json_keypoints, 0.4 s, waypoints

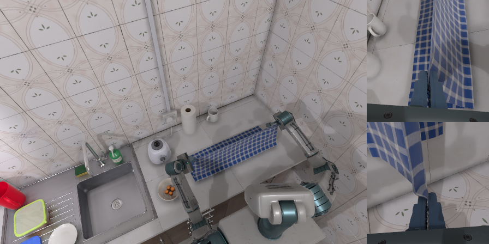R 578 -591 1078, 38 -38 -84, 91 -1 41, 2. L 580 38 1079, 30 -71 -64, -91 0 -42, 2. Camera -10 277 2236, 60 -20 -77, -41 -91 -8
{"right": {"points": [532.5, -545.3, 1179.1, 567.9, -591.0, 1073.4, 587.9, -591.1, 1082.4]}, "left": {"points": [543.9, 122.9, 1156.1, 569.9, 38.1, 1074.5, 589.8, 38.1, 1083.8]}}

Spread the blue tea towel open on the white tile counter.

{"right": {"points": [459.1, -536.5, 1182.4, 497.7, -592.1, 1082.6, 518.3, -592.1, 1093.3]}, "left": {"points": [473.3, 129.2, 1155.3, 501.1, 36.6, 1083.5, 518.6, 36.5, 1093.2]}}
